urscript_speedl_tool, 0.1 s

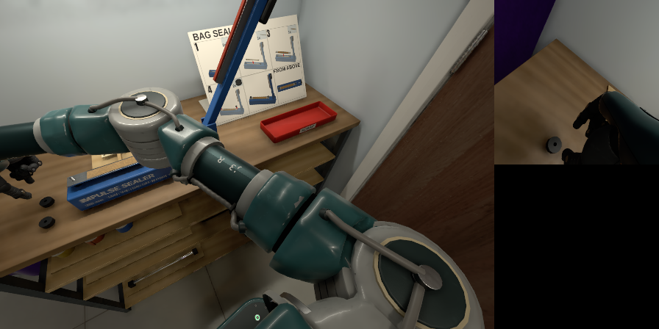R -521 397 266, 0 100 -1, -48 1 88, 19, tips 15 23 124, 15 70 126, 6 43 74, -10 40 66, -21 39 60. Base. Camera 476, 0 76 64, 100 0 0

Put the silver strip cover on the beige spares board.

speedl(in_tool([0.000, 0.000, 0.000, 0.00, 0.00, 0.00]), a=5)
rq_move(194)
set_thumb([-0.002, -0.033, 0.009])
set_index([0.002, 0.052, 0.010])
set_middle([0.001, -0.002, 0.047])
set_ring([0.000, 0.000, 0.000])
set_little([0.000, 0.000, 0.000])
set_base([0.000, 0.000, 0.00])
